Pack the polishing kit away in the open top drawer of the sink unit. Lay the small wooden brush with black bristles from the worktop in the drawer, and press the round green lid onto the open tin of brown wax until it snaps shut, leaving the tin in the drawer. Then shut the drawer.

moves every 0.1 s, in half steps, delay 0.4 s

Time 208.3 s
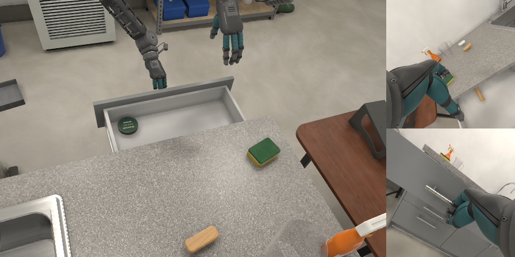C554 R501748475515591461533458415000t515541624i524550625m505548624r490541560e427647529 L542647433500600500464500593096t515512623i521394624m504394625r487393622e596638510

R524498438e517512469
R524498438
R525498440
R523498441
R523498441
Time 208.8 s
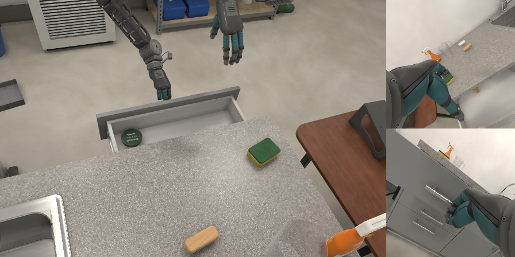C554 R506748461516591461533458415000t515541624i524550625m505547624r490541560e432650523 L542647433500600500464500593096t515512623i521394624m504394625r487393622e596638510

R524498438
R525498437
R525500437
R525500440
R525500440
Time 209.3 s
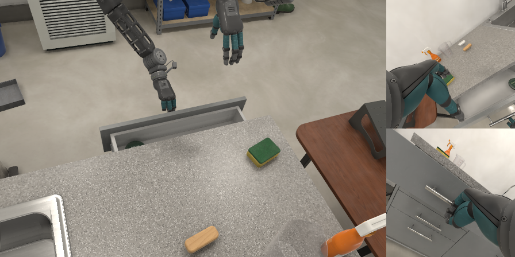C554 R512748447516591461533458415000t515541624i524550625m505547624r490541560e438652517 L542647433500600500464500593096t515512623i521394624m504394625r487393622e596638510

R525500440
R525500437e532504458
R525500437e532504455
R524498438e533502457
R523498444
